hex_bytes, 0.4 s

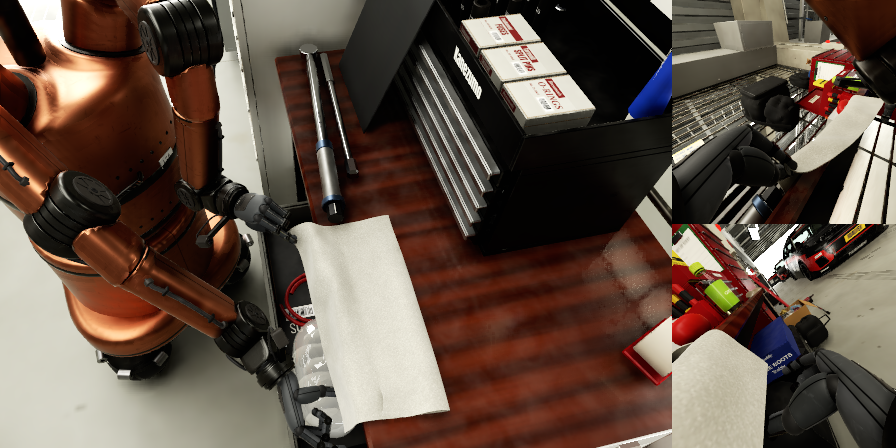R 20 794 217, 98 16 -15, -18 26 -95, 43, tips 12 1 104, 13 77 105, 5 36 62, -8 34 55. L -68 694 488, 83 41 -38, -25 88 41, 0, tips 6 -40 103, 15 -41 105, 5 -38 53, -8 -37 47. Camera 1417, 1 80 60, 100 -1 0

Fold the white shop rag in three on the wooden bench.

8387E083380380387276F800800800800800800800800800800800800800800800800800800FFF800800800800800800800800800800800800
